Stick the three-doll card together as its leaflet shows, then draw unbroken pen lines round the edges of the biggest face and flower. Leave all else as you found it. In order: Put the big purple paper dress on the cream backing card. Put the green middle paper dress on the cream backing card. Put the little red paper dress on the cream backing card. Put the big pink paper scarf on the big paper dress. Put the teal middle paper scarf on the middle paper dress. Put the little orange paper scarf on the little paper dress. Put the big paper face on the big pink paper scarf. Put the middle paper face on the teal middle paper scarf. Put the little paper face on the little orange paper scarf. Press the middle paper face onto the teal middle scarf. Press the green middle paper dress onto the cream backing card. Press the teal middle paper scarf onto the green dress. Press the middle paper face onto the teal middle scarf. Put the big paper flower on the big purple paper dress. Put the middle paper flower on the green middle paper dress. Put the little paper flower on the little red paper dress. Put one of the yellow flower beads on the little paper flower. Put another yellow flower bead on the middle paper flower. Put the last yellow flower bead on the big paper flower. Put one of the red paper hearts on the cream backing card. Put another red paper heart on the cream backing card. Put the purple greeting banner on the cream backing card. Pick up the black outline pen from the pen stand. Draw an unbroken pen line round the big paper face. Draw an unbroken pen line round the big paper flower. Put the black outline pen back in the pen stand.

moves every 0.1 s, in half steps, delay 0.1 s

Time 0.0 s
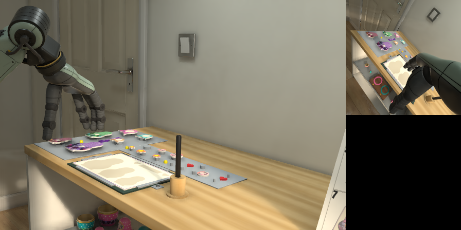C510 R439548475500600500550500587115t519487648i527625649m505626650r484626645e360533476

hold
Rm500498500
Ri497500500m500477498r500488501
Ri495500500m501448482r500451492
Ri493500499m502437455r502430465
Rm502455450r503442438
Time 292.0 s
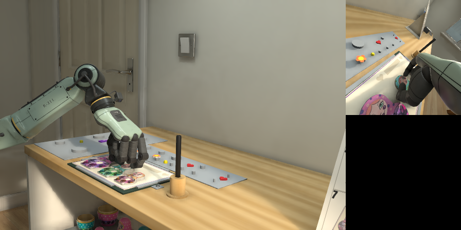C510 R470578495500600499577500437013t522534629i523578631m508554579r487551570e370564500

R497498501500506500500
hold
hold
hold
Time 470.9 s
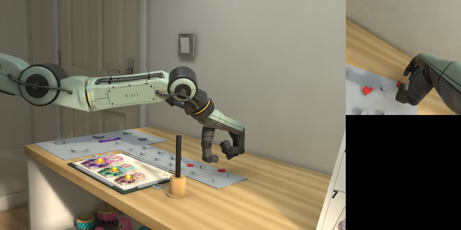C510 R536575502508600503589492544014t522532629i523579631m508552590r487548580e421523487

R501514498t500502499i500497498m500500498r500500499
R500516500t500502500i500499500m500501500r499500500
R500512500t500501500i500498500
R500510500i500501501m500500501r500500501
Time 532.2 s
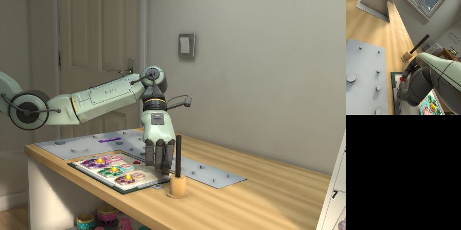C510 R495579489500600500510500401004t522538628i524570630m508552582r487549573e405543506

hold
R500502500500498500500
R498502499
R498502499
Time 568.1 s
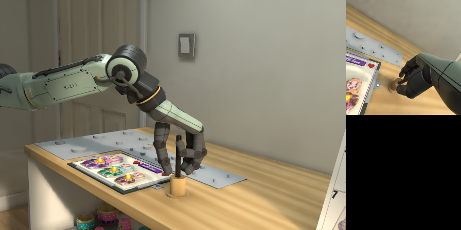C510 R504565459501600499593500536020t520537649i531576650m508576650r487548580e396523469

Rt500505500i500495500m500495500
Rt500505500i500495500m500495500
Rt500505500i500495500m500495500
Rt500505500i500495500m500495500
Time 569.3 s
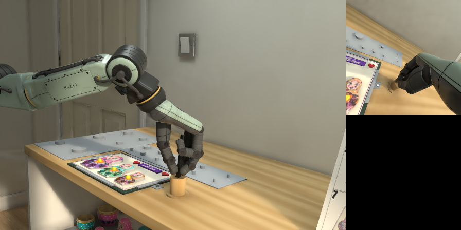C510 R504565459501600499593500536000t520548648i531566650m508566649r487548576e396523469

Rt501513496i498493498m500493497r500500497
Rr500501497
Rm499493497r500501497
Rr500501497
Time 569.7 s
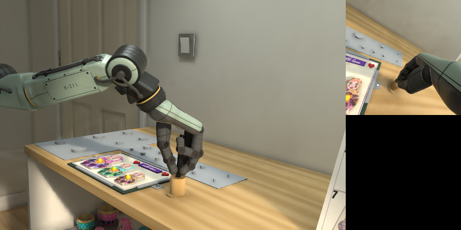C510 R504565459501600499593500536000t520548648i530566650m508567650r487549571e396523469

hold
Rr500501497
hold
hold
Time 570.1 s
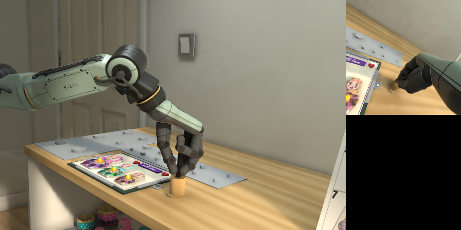C510 R504565459501600499593500536000t520548648i530566650m508566650r487550568e396523469

Rr500502499
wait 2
R498498499502500496500
R496498498501500494500
R496498498501500494500
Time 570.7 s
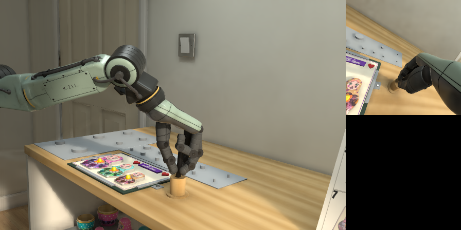C510 R503565459503600499593498536000t520548648i530566650m508566650r487552567e395525469

R496496498502500492500
R496496498502500492500
R496494498501500494500
R498490499
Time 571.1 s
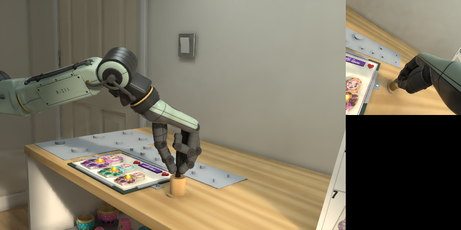C510 R503564459508600500593492536000t520548648i530566650m508566650r487552567e392527469

R499490502
R500490500
R500492500
hold
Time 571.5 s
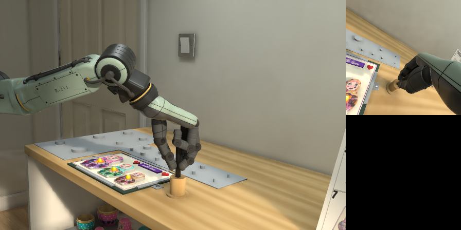C510 R503562459509600500593492536000t520548648i530566650m508566650r487552567e392527469

R500498500
Rt500513495
hold
hold
R500494500
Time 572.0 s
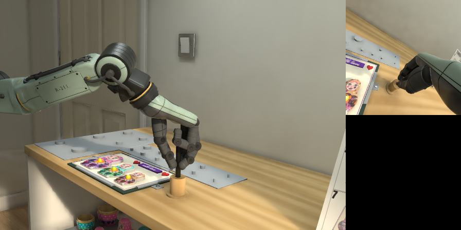C510 R503562459509600501593492536000t520548648i530566650m508566650r487552567e393527469

R500488500
R500484500
R499482502
R499480502
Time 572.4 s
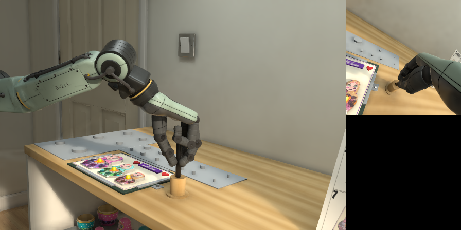C510 R503559459509600500593492536000t520548648i530566650m508566650r487552567e393527469

R500480500
R500482500
R500482500
R500480500
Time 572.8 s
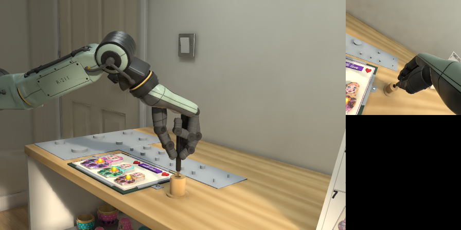C510 R503555459509600500593492536000t520548648i530566650m508566650r487552567e394526469

R499478502
R490482511
R483488521
R476496531
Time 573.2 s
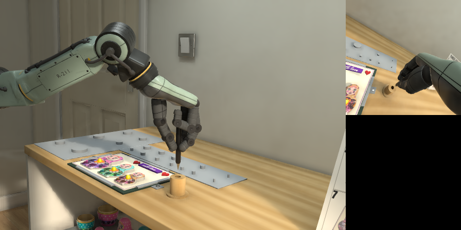C510 R502551461509600500593492536000t520548648i530566650m508566650r487552567e393527470

R469500541
R460500550t500514495
R455500556t500516494i499491496m500492496
R450502558t500518493i498490496m500491496
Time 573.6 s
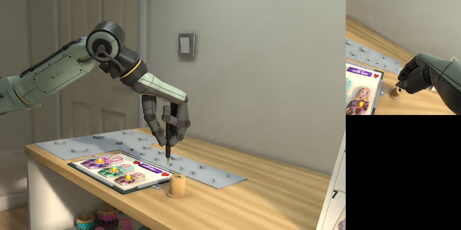C510 R494550470509600500593491536000t520548648i530566650m508566650r487552567e387534476

R447504559t502519493
R446504561
R446502565
R448502566
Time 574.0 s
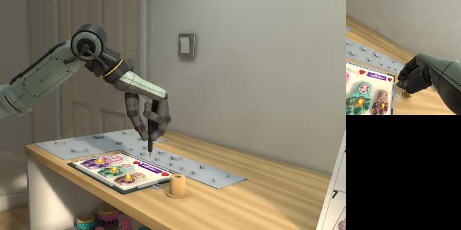C510 R482551483509600500593491536000t520548648i531566650m508566650r487552567e377542483

R446502565
R446502565
R448502566
R446502565
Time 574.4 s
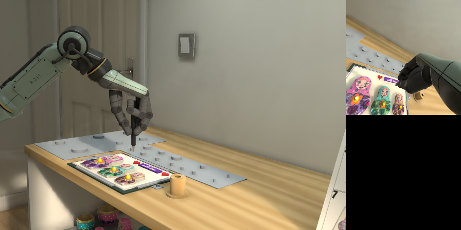C510 R471551498509600500593491536000t520548648i531566650m508566650r487552567e368547489

R447504563
R452504557
R459504549
R465504541
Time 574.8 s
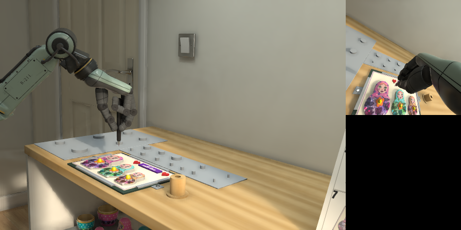C510 R460552511509600500593491536000t520548648i531566650m508566650r487552567e360551494

R469508532
R481512520
R493516510t501516494i498492497m499492496
R498516504t501514495i498493498m499493497
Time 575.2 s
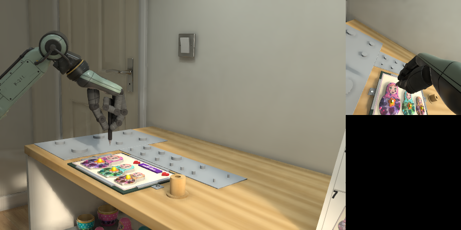C510 R454554518509600500593492536000t520548648i531566650m508566650r487552567e355553495

R500512500t501513496
R501508498
R501506498i499493497
R500504500
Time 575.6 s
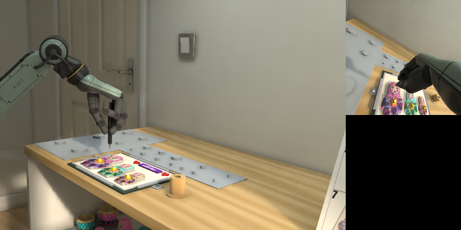C510 R454557518509600500593492536000t520548648i530566650m508566650r487552567e354553495

hold
hold
hold
hold
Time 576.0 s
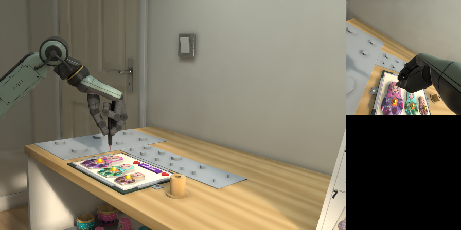C510 R454557518509600500593492536000t521549648i531565650m508566650r487552567e354553495

R500502500
R499504502
R499506502
R499506502
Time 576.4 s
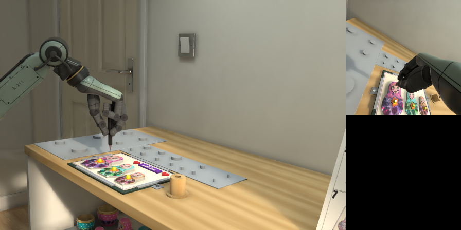C510 R454558518509600500593492536000t521549648i531565650m508566650r487552567e353553495

R501508503
R501508503
R498508504
R496506503
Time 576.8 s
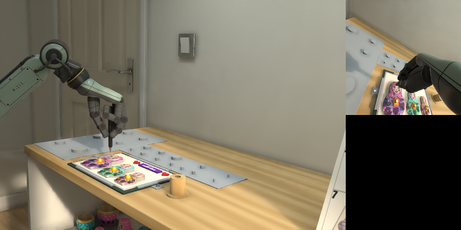C510 R454560518508600500593492536000t521549648i531565650m508566650r487552567e352554495

R497506501
R497506501
hold
hold
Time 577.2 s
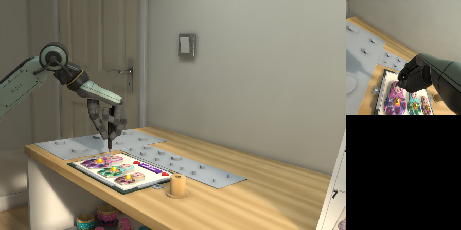C510 R454561519508600500593492536000t521549648i531565650m508566650r487552567e351554495

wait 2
R501500498
hold
R499500497
R499500497
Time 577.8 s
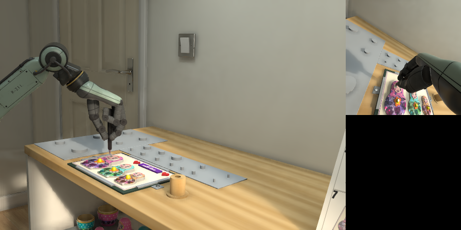C510 R454561518509600500593492536000t521549648i531565650m508566650r487552567e351554495

R499502497
hold
R499500497
hold
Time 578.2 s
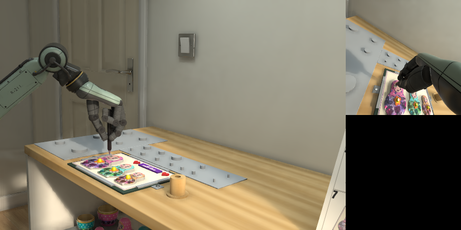C510 R453561518509600500593492536000t521549648i531565650m508566650r487552567e351554495

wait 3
R501500498
hold
hold
R500502500
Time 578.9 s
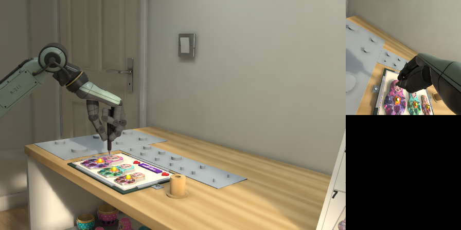C510 R454561517509600500593492536000t521549648i531565649m508566650r487552567e351554495

hold
hold
R500502500
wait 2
R498502499t500515494i498493497m500492496
Rt501517493i498492497m500491496
Rt501518493
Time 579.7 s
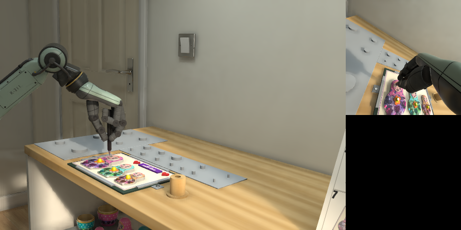C510 R453562517509600500593492536000t521549648i531565649m508566650r487552567e351554495

R498502499
R499500497
R497500496
hold
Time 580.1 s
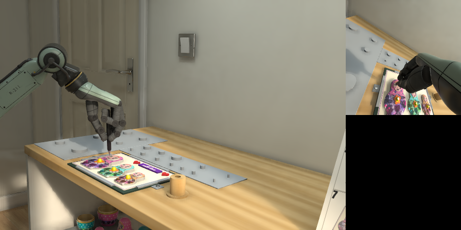C510 R453562517509600500593492536000t521550648i531565649m508567650r487552567e350554495

R499502497t500514494i498493497m499492496
R499502497t500511496i498494498m499493497
R499500497
R499500497
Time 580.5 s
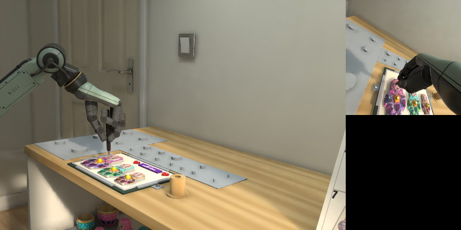C510 R453562516509600501593492536000t521549648i531565649m507566650r487552567e350554494

R497500496
hold
hold
hold
